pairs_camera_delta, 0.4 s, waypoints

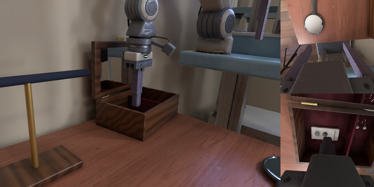R -11 23 573, -6 96 29, 52 -22 83, 0. L 276 -111 388, -6 96 28, -74 -23 63, 80. Camera 249, 6 -96 -28

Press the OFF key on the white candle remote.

R: position x=-5 y=+38 z=+6 rotation rx=-0.6 ry=+0.3 rz=+0.2 grip=+1 | L: position x=+0 y=+0 z=+0
